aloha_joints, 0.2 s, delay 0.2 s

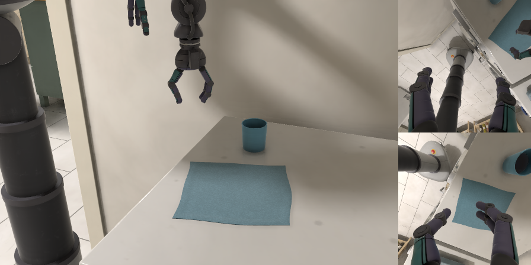R joints 118 -4 -4 102 20 -17 -10, 329 -189 158, -1 0 -100, 99 -14 -1, 34, tips 0 -25 96, 8 21 97, -8 21 97. L joints 106 1 74 97 105 73 2, 271 -52 275, 0 0 -100, 0 -100 0, 83, tips 0 50 96, 8 -49 97, -8 -49 97. Torso joints 515. Camera 83 -926 456, 30 85 -43, 94 -35 -4
[1.850, 0.009, 1.288, 1.690, 1.827, 1.270, 0.033, 1.00, 0.000, 0.050, 0.096, 0.008, -0.049, 0.097, -0.008, -0.049, 0.097, 2.051, -0.065, -0.078, 1.774, 0.347, -0.303, -0.168, 0.41, 0.000, -0.025, 0.096, 0.008, 0.021, 0.097, -0.008, 0.021, 0.097, 0.515]

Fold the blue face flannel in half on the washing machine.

[1.850, 0.010, 1.288, 1.691, 1.827, 1.270, 0.033, 1.00, 0.000, 0.050, 0.096, 0.008, -0.049, 0.097, -0.008, -0.049, 0.097, 1.925, -0.157, -0.150, 1.634, 0.588, -0.354, 0.208, 0.41, 0.000, -0.023, 0.096, 0.008, 0.022, 0.097, -0.008, 0.022, 0.097, 0.515]
